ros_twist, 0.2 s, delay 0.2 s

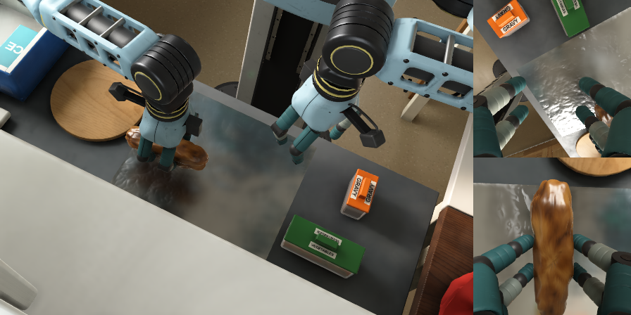R 390 -73 77, -1 -1 -100, -100 -4 1, 36, tips 19 -26 130, 19 27 131, -19 26 130, -19 -25 130. L 329 127 197, 0 0 -100, 88 -48 0, 55, tips 19 36 131, 19 -36 131, -19 -36 131, -19 36 131. Base. Camera 721 120 834, -43 -10 -90, -42 90 11

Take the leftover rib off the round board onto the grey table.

right_twist: {linear: {x: 0.032, y: 0.091, z: -0.038}, angular: {x: -0.01, y: 0.00, z: -0.03}}
right_gripper: {position: 0.022}
right_thumb: {thumb_x: 0.000, thumb_y: 0.000, thumb_z: 0.000}
right_index: {index_x: 0.000, index_y: 0.000, index_z: 0.000}
right_middle: {middle_x: 0.000, middle_y: 0.000, middle_z: 0.000}
right_ring: {ring_x: 0.000, ring_y: 0.000, ring_z: 0.000}
left_twist: {linear: {x: -0.058, y: -0.004, z: -0.102}, angular: {x: -0.02, y: -0.01, z: 0.54}}
left_gripper: {position: 0.056}
left_thumb: {thumb_x: 0.000, thumb_y: 0.000, thumb_z: 0.000}
left_index: {index_x: 0.000, index_y: 0.000, index_z: 0.000}
left_middle: {middle_x: 0.000, middle_y: 0.000, middle_z: 0.000}
left_ring: {ring_x: 0.000, ring_y: 0.000, ring_z: 0.000}
cmd_vel: {linear: {x: 0.000, y: 0.000}, angular: {z: 0.00}}
